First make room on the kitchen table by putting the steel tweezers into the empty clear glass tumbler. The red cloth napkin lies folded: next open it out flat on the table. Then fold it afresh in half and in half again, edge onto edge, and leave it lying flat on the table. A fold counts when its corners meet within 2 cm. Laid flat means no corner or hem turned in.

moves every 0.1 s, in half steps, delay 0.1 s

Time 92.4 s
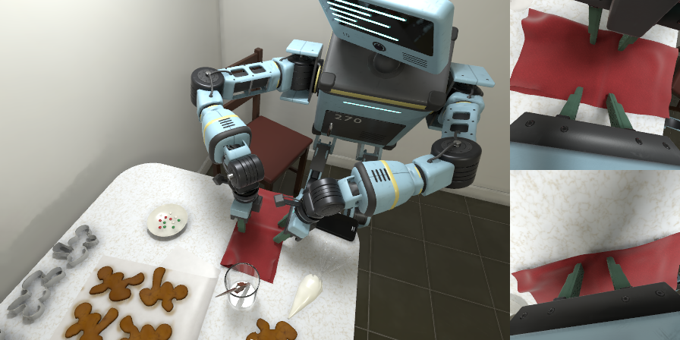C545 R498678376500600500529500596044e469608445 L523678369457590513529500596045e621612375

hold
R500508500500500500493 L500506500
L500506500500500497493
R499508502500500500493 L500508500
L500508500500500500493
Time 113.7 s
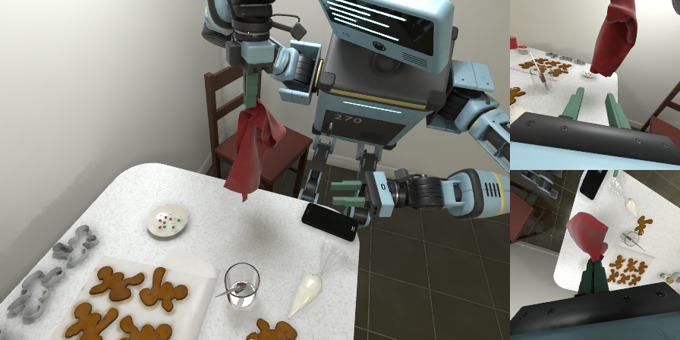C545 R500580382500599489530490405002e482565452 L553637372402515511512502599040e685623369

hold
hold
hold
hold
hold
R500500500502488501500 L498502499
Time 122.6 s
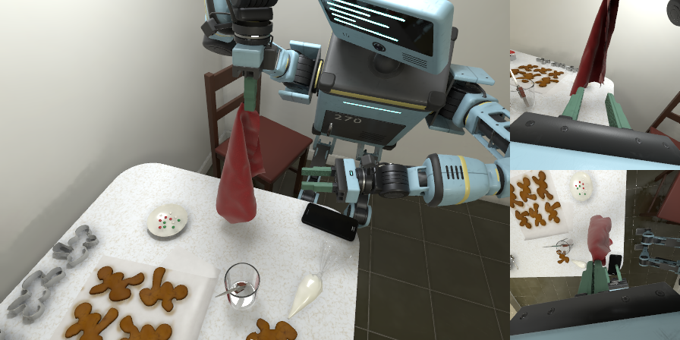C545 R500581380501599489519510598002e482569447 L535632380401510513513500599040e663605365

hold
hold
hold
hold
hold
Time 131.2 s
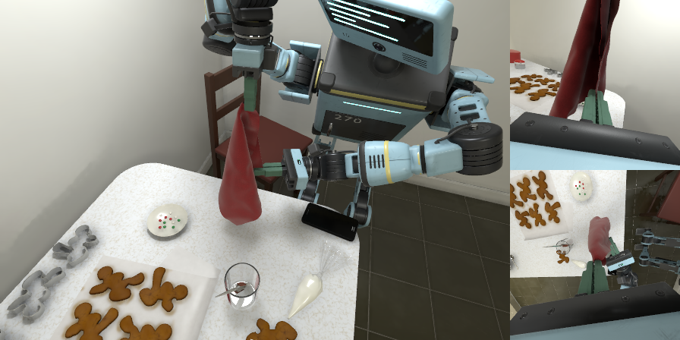C545 R500581380501599489519510598002e482569447 L504634388400500492492500600002e626599374

Le491474511
Le488468514
R499500502500502500500 L500498500e488472514
R497500503500512497500 L504496498500500497500e499476507
R496502505500524497500 L512494495500502494500e517484496
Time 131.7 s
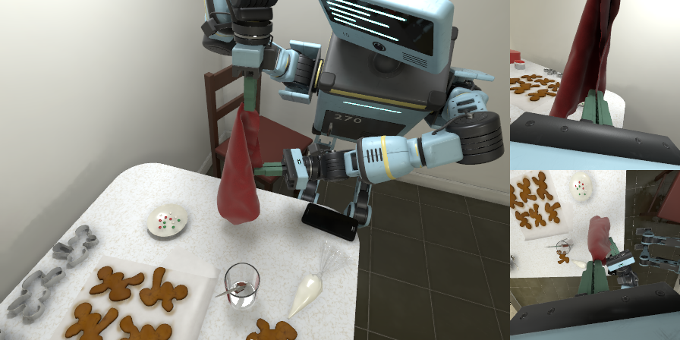C545 R500581380501599489523510597002e482569448 L505634388400501492492500600002e624593377

R493502508498536496500 L519486490499504492500e526484491
R494502510500546494500 L522484490501506490500e529474494
R490502512498554493500 L526480488499506489500e532466496
R488502514498560493500 L529480488500506487500
R488502514499562492500e492496522 L530478486500506487500
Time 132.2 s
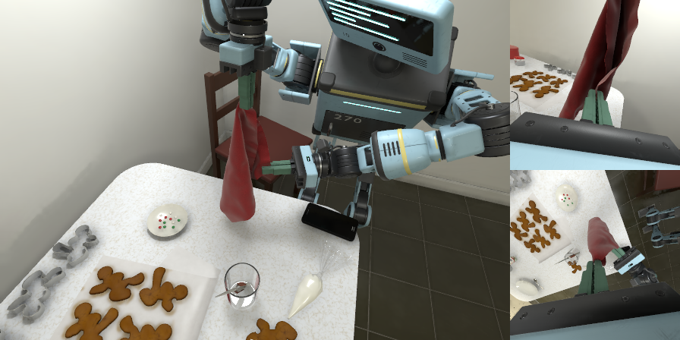C545 R497582383501599488563509577002e480569452 L511630385401510497497501600002e632586375

R488502514499562492500e493494523 L529478488500506487500
R490502515498564493500e492498522 L529478488500506487500
R490504515498564493500 L528480489499506486500
R488508516499562492500 L528478492500508484500
R490512521499562492500 L528478498500508484500
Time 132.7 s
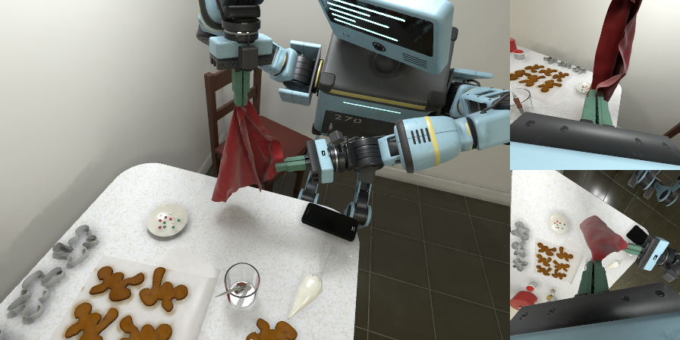C545 R494583387501599487596503529002e477569457 L519624382403523502503500600002e642578375

R490514523499562492500 L528476501497510485500
R491516526499562492500 L528476508499512483500
R491518529501564493500 L526476512497512482500
R492520530502564491500e479524521 L527476515497512482500
R492522530501562490500e475534513 L527474518497514482500
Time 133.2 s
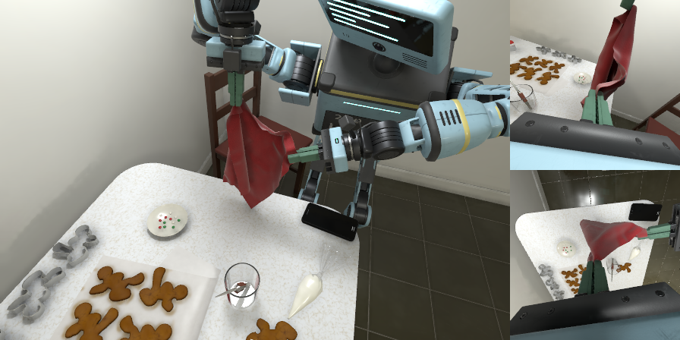C545 R492588394500599487595496470002e472573464 L527618384408538511513501599002e650571377

R492524530501562490500e475540510 L528474516497514482500
R494524532502562491500e479534519 L527476518497514482500
R496524536502562491500 L524478521497514482500
R497526540502564491500e481528528 L523480528496514480500e506488508
R496530544503564490500 L524484534494514479500
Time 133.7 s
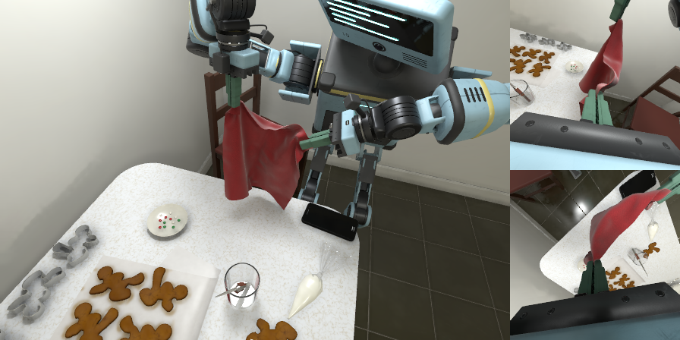C545 R490594403501599488561490422002e466582470 L534611390419554521526501597002e655568379

R498534548503562490500 L521488540494516479500
R503536552506562490500 L519490545494516479500e492492506
R506536558506562490500e483538541 L518492550493516481500e487498502
R506538558505560488500e483544541 L518496550493516481500e485498503
R505536552506554490500e488540542 L516498548493514481500e482500503
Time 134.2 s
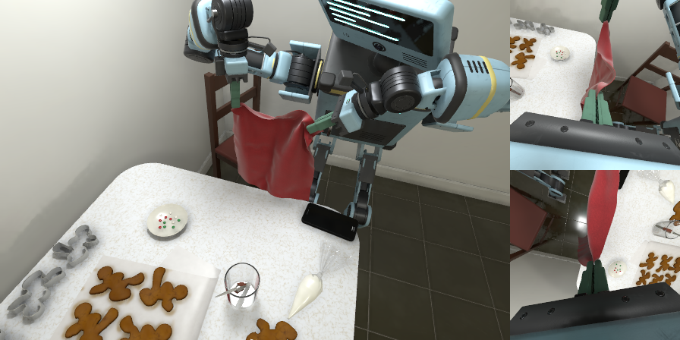C545 R491604418504599491507491401002e461592481 L539609402434570528539501592002e652565381

R506530545505546491500e491532535 L513498540495512485500e482504500
R505522534502534494500 L511498530496510489500e486506498
R502514523501522496500 L507498519498508493500e487504500
R501506511503512497500 L504500511500504494500e493504499
R500502503
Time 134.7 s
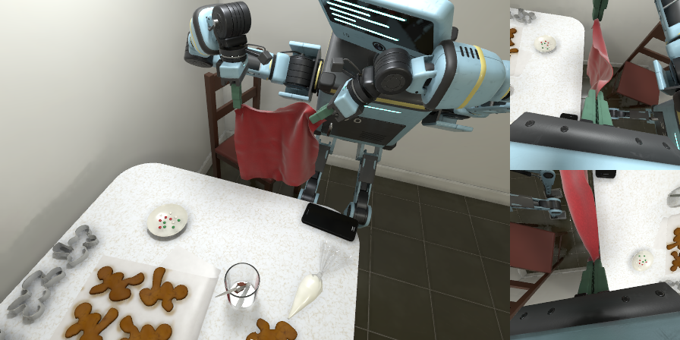C545 R492610426507599492479494402002e459597488 L542608409443577530546500589002e649566381

L500500500500500500500
hold
hold
hold
hold
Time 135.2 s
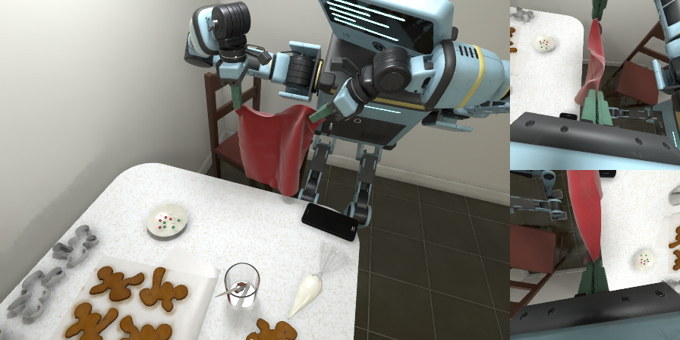C545 R492610426507599492479494403002e459597488 L541608409443577530546500589002e649566381

hold
hold
hold
hold
hold
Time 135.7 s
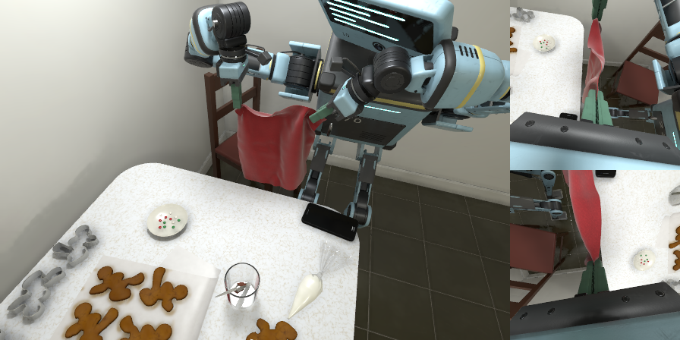C545 R492610426507599492479494402002e459597488 L542608409443577530546500589002e649566381

hold
hold
hold
hold
hold
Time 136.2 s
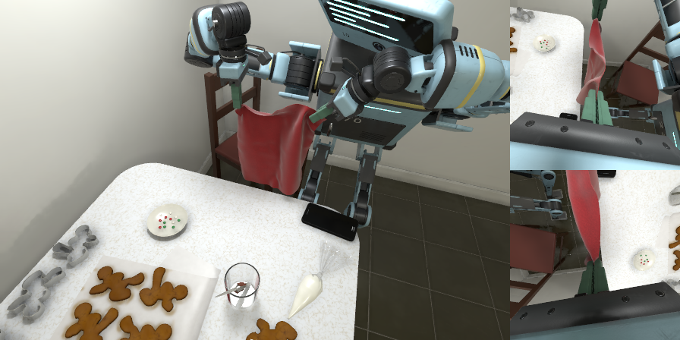C545 R492610426507599492479494402002e459597488 L542608409443577530546500589002e649566381

hold
hold
hold
hold
hold
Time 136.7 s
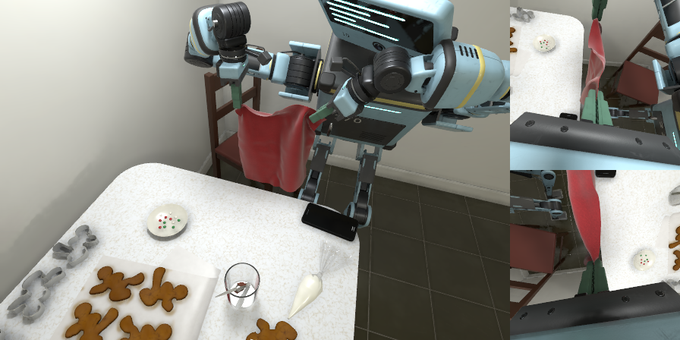C545 R492610426507599492479494402002e459597488 L542608409443577530546500589002e649566381

hold
hold
hold
hold
hold
